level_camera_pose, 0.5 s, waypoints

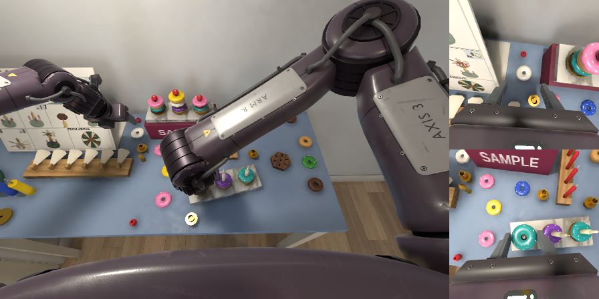R -79 532 255, -10 91 41, 97 0 25, 55. L -362 518 462, -2 90 43, 100 -1 6, 70. Base. Head -2 56. Camera 640, 0 83 55, 100 0 0
R480633314490591541597500525055 L409629365498590543600499506070 B500500500 E500500

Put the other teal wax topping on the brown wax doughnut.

R480638314490591541597500525052
